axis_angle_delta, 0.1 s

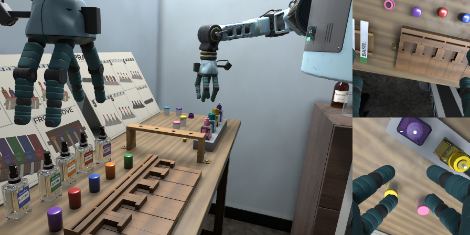R 355 -350 122, 0 1 -100, -37 93 1, 32, tips 19 -24 131, 19 24 131, -19 24 131, -19 -24 131. L 538 283 220, 0 0 -100, 0 -100 0, 112, tips 19 66 131, 19 -66 131, -19 -66 131, -19 66 131. Base. Camera 349 613 301, 11 -96 -27, -99 -13 4

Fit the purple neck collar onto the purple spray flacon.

right position: 1.5 -3.1 -0.1; rotation: -0.01 -0.01 1.00 24.5; gripper: 3.2; thumb: 0.0 0.0 0.0; index: 0.0 0.0 0.0; middle: 0.0 -0.1 0.0; ring: 0.0 0.1 0.0
left position: 0.0 0.0 0.0
base: 0.0 0.0 0.0
